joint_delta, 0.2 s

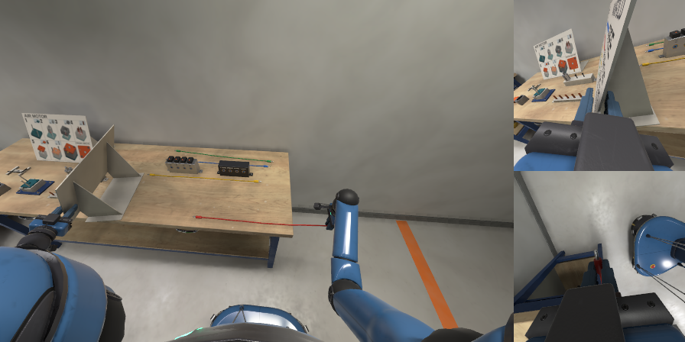R joints 11 15 91 0 -106 80, 517 -297 28, 0 0 -100, -100 0 0, 13. L joints 76 38 47 78 -58 -119, 427 831 164, 93 29 -22, 15 -85 -50, 24. Torso joints 675. Base. Camera 110 8 802, 68 6 -73, 9 -100 0

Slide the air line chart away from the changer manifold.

R500500500500500500487 L499499503497502503500 B500500500
